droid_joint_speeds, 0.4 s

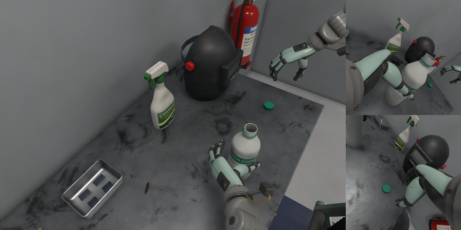R joints 100 66 -119 129 -130 43 -129, 461 -213 981, 0 0 -100, 87 50 0, 57, tips 15 11 124, 21 82 125, 4 83 125, -12 83 122. L joints 53 77 -88 118 24 8 113, 453 184 992, -3 -91 -42, -100 4 -1, 96, tips 15 9 124, 21 -102 125, 4 -104 126, -13 -103 121. Torso joints 480. Camera 365 554 1571, 42 -50 -76, -80 -59 -6

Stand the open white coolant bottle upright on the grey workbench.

[0.00, 0.00, 0.00, -0.01, 0.00, 0.00, 0.00, 0.41, 0.000, 0.000, 0.000, 0.000, 0.000, 0.000, 0.000, 0.000, 0.000, 0.000, 0.000, 0.000, 0.64, 0.29, -0.57, -0.15, -0.52, 0.42, 0.63, 0.00, 0.000, 0.000, 0.000, 0.000, -0.006, -0.002, 0.000, 0.004, 0.000, 0.000, 0.002, 0.000, 0.000]
